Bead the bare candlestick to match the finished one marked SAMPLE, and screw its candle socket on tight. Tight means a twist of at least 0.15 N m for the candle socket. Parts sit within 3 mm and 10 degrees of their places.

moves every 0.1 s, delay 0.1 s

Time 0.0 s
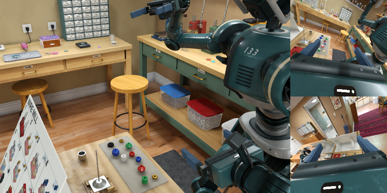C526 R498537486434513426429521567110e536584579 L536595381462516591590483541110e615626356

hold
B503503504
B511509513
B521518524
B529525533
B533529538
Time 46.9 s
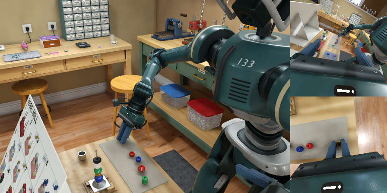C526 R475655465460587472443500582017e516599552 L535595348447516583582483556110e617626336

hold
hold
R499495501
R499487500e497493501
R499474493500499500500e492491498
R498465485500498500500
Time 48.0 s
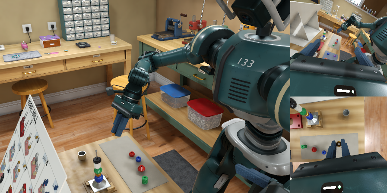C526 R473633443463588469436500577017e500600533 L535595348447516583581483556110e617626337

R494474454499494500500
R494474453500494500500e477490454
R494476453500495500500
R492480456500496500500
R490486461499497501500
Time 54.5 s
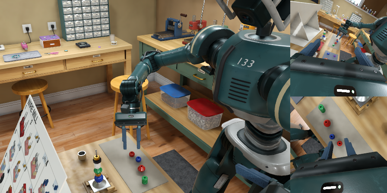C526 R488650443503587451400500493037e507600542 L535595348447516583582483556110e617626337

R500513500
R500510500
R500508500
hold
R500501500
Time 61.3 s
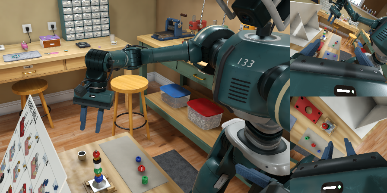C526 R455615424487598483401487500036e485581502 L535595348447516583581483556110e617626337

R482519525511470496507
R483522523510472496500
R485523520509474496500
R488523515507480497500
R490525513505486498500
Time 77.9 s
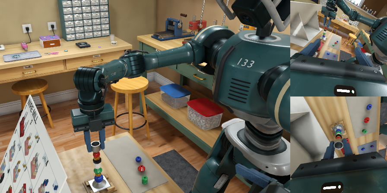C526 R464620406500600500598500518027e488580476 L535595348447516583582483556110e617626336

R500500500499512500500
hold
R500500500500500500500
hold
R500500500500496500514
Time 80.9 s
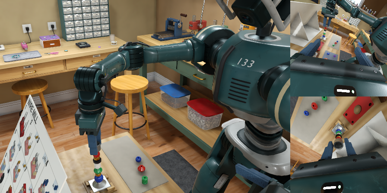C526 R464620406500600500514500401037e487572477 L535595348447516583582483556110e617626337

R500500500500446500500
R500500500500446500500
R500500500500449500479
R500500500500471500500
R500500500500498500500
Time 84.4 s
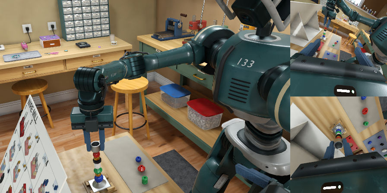C526 R464620406500600500600500501027e488581476 L535595348447516583582483556110e617626337

hold
hold
R500500500500477500514
R500500500500454500510
R500500500500446500500
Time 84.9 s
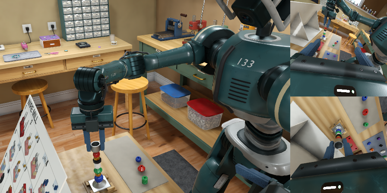C526 R464620406500600500595500532036e488580476 L535595348447516583582483556110e617626337

R500500500500446500500
R500500500500445500500
R499500500500445500500
R500500500500446500500
R500500500499446500500
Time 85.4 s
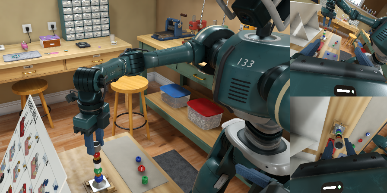C526 R464620406500600500521500598037e487577476 L535595348447516583582483556110e617626337

R500500500499446500500
R500500500500446500500
R500500500500446501500
R500500500500445500500
R500500500500445500500
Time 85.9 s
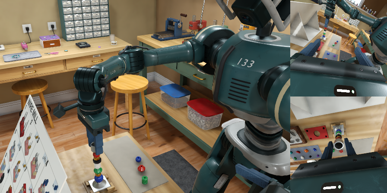C526 R464620406500600500428500569037e487575477 L535595348447516583582483556110e617626337

R500500500500445500500
R500499500500445500500
R500499500500446500500
R500500500499446500500
R500501500499446500500
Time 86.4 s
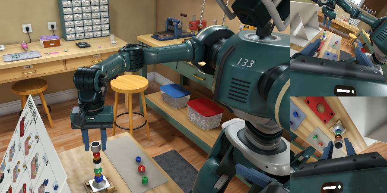C526 R464620406500600500404500473037e487574477 L535595348447516583582483556110e617626337

R500500500500446500500e500501499
R500500500500445500500
R500500500500445500500
R500500500500446500500
R500500500500445500500
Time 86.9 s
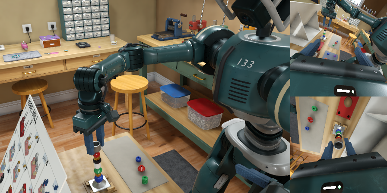C526 R464620406500600500463500407037e487574478 L535595348447516583581483556110e617626336

R500500500500445500500
R500500500500446500500
R500500500500445500500
R500500500500445500500
R500500500500450500479
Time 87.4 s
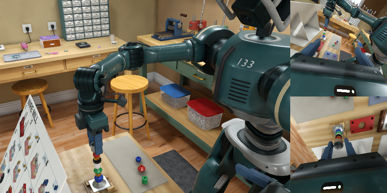C526 R464620406500600500569500427037e487572477 L535595348447516583582483556110e617626336

R500500500500472500500
R500500500500497500500
R500500500500524500500
R500500500500545500500
R500500500500553500500
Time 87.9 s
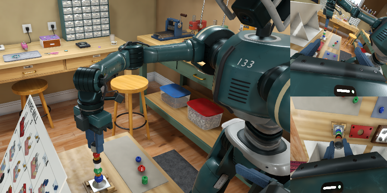C526 R464620406500600500569500427027e487572477 L535595348447516583582483556110e617626336

R500500500500555500500
R500500500500554500500
R500500500500554500500
R500500500500554500500e500505498
R500500500500554500500
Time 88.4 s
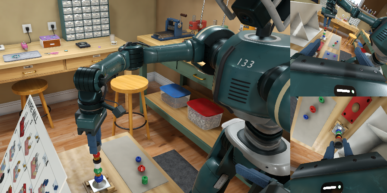C526 R464620406500600500464500407027e487573478 L535595348447516583582484556110e617626336

R500500500500554500500
R500500500500555500500
R500500500500554500500
R500500500500554500500
R500500500500554500500
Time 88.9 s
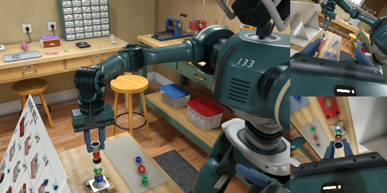C526 R464620407500600500402500481027e487575477 L535595348447516583582483556110e617626337

R500500500500554499500
R500500500500554499500
R500500500500554500500
R500500500500555500500
R500500500500555500500
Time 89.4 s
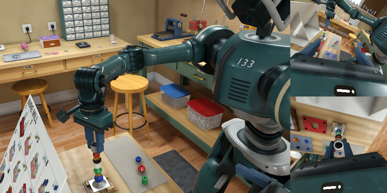C526 R464620406500600500433500574027e487576477 L535595348447516583582483556110e617626337

R500500500500554500500e501507498
R500500500500554500500
R500500499500554500500
R500500499499554500500
R500500500499554500500
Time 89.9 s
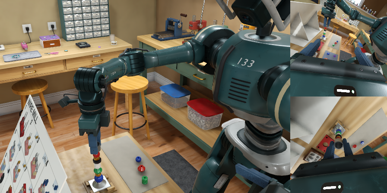C526 R464620406500600500528500596027e488578476 L535595348447516583582483556110e617626337

R500500500499554500500
R500500500500554500500
R500500499500554500500
R500500500499554500500
R500500500499551500500
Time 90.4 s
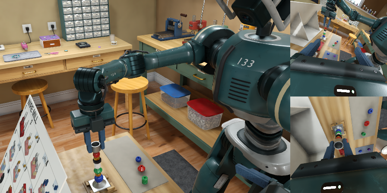C526 R464620406500600500596500527027e488580476 L535595348447516583582483556110e617626337

R500500500500532500500
R500500500500512500500
hold
hold
R500500500500477500515
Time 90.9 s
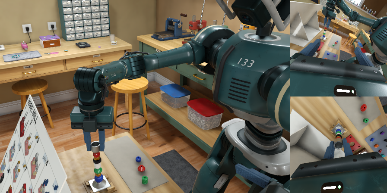C526 R464620406500600500600500498027e488581476 L535595348447516583582483556110e617626337

R500500500500454500510
R499500500500446500500
R499500500500446500500
R500500500499446500500
R500500500499445500500
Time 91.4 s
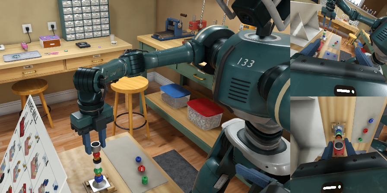C526 R464620406500600500560500580037e487578476 L535595348447516583582483556110e617626337

R500500500500445500500
R500500500500445501500
R500499500500445500500
R500499500500446500500
R500500500500446500500
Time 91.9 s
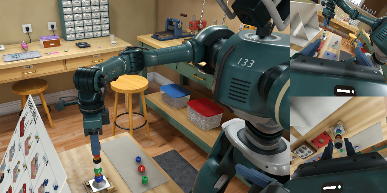C526 R464620406500600500462500592037e487576477 L535595348447516583582483556110e617626337

R500501500500445500500
R500500500500445500500
R500500500500445500500
R500499500499446500500e500502502
R500500500499446500500
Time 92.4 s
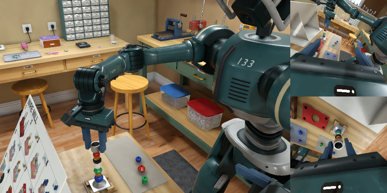C526 R464620406500600500401500515037e487575477 L535595348447516583582484556110e617625337

R500500500500445500500
R500500500500445500500
R500500500500446500500
R500500500500445500500
R500500500500445500500
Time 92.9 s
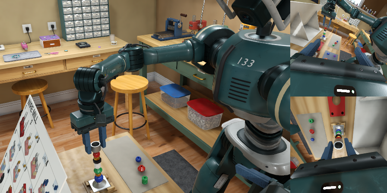C526 R464620407500600500437500423037e487574477 L535595348447516583582483556110e618625337

R500500500500446500500
R500500500500446500500
R500500500500445500500
R500500500500445500500
R500500500500445500500
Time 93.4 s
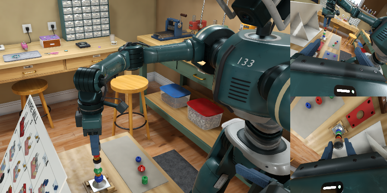C526 R464620406500600500524500403037e487573477 L535595348447516583582483556110e618625337

R500500500500445500500
R500500500500449500479
R500500500500471500500
R500500500500498500500
R500500500500525500500
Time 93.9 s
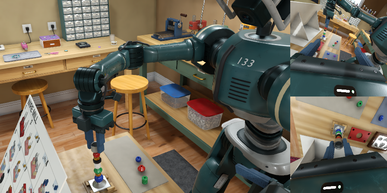C526 R464620406500600500583500444027e487572478 L535595348447516583582483556110e618625337

R500500500500544500500
R500500500500552500500
R500500500500554500500
R500500500500554500500e500506498
R500500500500554500500
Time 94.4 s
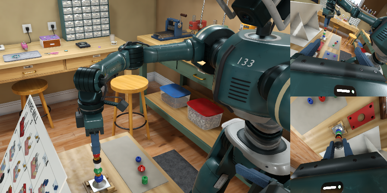C526 R464620406500600500505500400027e487573478 L535595348447516583582483556110e617626337

R500500500500555500500
R500500500500555500500
R500500500500554500500
R500500500500554500500
R500500500500554500500
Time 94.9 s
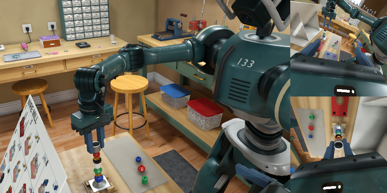C526 R464620407500600500424500436027e487574477 L535595348447516583582484556110e617626336

R500500500500554500500
R500500500500555500500
R500500500500555500500
R500500500500554500500
R500500500500554500500
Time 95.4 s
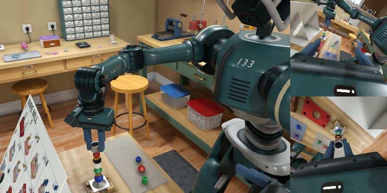C526 R464620407500600500405500531027e487575477 L535595348447516583582483556110e617626336

R500500500500555500500
R500500500500555500500
R500500500500554500500
R500500500500552500500
R500500500499539500500
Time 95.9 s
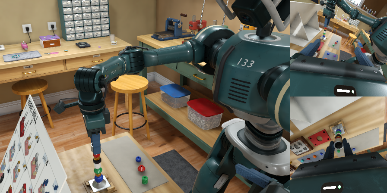C526 R464620406500600500485500599027e487576477 L535595348447516583582483556110e617626337

R500500500499526500500
R500500500500490500500
hold
hold
hold
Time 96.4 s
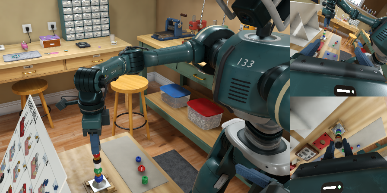C526 R464620406500600500489500599027e487576477 L535595348447516583582483556110e617626337

hold
R500500500500513500500
R500500500500528500500
R500500500500534500500
R500500500500532500500
R500500500500520500500
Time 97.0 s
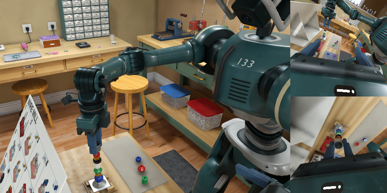C526 R464620406500600500527500596027e487577477 L535595348447516583582483556110e617626337

hold
hold
R500500500500501500514
R500500500500501500513
hold
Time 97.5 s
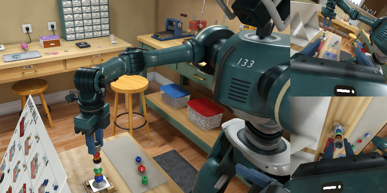C526 R464620406500600500538500592040e487577477 L535595348447516583582483556110e617626336

hold
R500499500500500500503
R500494500
R500487500500500500512
R502474501
R504464504500500500503e498473504 Le500500500
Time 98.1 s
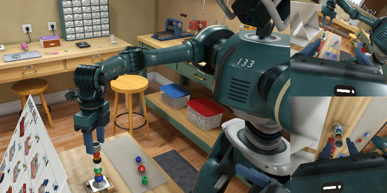C526 R464617406500600500538500592052e487576476 L535595348447516583582483556110e617626337

R513461512e497464517
R523465521e497464529
R527473525e498473531
R527480524e500478529
R521487519e501484523
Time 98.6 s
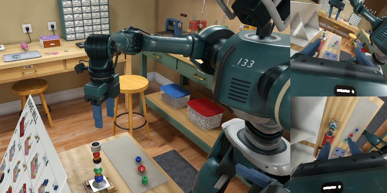C526 R474598415500600500538500592055e486557490 L535595348447516583582483555110e617626337

R513492512
R506497505
hold
hold
hold
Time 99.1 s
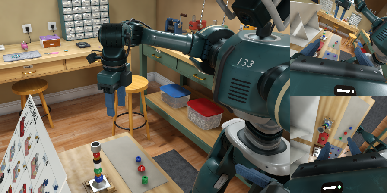C526 R479595420500600500538500592055e486555493 L535595348447516583582483556110e617626336

hold
hold
hold
hold
hold
